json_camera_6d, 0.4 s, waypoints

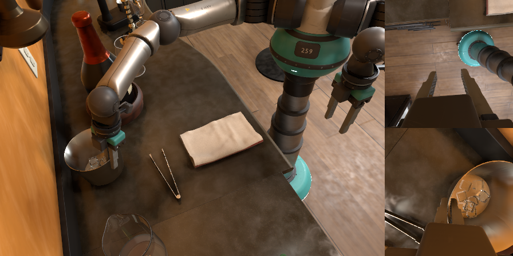R -227 99 816, -11 70 71, -83 -46 31, 5. L 369 -17 741, 8 64 77, -38 -70 61, 44. Camera 773, -8 -64 -77
{"right": {"position": [-0.227, 0.099, 0.816], "rotation": [-0.541, 0.555, -0.632, -0.833, -0.455, 0.313], "gripper": 0.005}, "left": {"position": [0.369, -0.017, 0.741], "rotation": [-0.924, 0.336, -0.186, -0.376, -0.696, 0.612], "gripper": 0.044}}

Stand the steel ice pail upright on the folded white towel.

{"right": {"position": [-0.221, 0.082, 0.799], "rotation": [-0.531, 0.539, -0.654, -0.829, -0.491, 0.269], "gripper": 0.000}, "left": {"position": [0.370, -0.017, 0.741], "rotation": [-0.924, 0.335, -0.185, -0.375, -0.695, 0.613], "gripper": 0.044}}
